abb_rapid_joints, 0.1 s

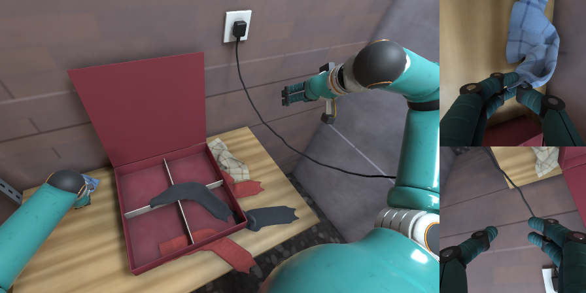R joints 151 75 -64 119 93 -111 0, 477 -186 1112, 63 -15 -77, 27 96 4, 40, tips 0 -29 146, 12 28 146, -12 28 146. L joints 114 97 -89 102 75 -58 -141, 611 441 800, 47 15 -87, 88 -4 47, 0, tips 0 2 146, 12 0 144, -12 -1 147. Torso joints 307. Base. Camera 149 236 1447, 56 -34 -75, -43 -90 8
T_ROB_R: MoveAbsJ [150.9,75.2,-63.9,119.0,93.2,-110.7,-0.3], vmax, fine, tool0;
T_ROB_R: g_MoveTo 40.3;
T_ROB_R: Set_thumb [0.0,-29.2,145.6];
T_ROB_R: Set_index [11.5,28.3,146.1];
T_ROB_R: Set_middle [-11.5,28.1,146.4];
T_ROB_L: MoveAbsJ [113.7,97.3,-89.4,102.5,74.8,-57.7,-140.9], vmax, fine, tool0;
T_ROB_L: g_MoveTo 0.0;
T_ROB_L: Set_thumb [0.0,2.2,145.8];
T_ROB_L: Set_index [11.5,0.0,143.6];
T_ROB_L: Set_middle [-11.5,-1.4,147.1];
Set_torso [306.7];
Set_base [0.0,0.0,0.0];

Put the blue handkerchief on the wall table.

T_ROB_R: MoveAbsJ [150.8,75.2,-63.9,119.1,93.2,-110.6,-0.2], vmax, fine, tool0;
T_ROB_R: g_MoveTo 40.1;
T_ROB_R: Set_thumb [0.0,-29.6,145.8];
T_ROB_R: Set_index [11.5,27.9,145.9];
T_ROB_R: Set_middle [-11.5,28.0,146.4];
T_ROB_L: MoveAbsJ [114.9,96.9,-92.5,103.4,75.7,-56.4,-140.6], vmax, fine, tool0;
T_ROB_L: Set_thumb [0.0,-30.6,120.9];
T_ROB_L: Set_index [11.5,20.6,131.8];
T_ROB_L: Set_middle [-11.5,24.4,130.3];
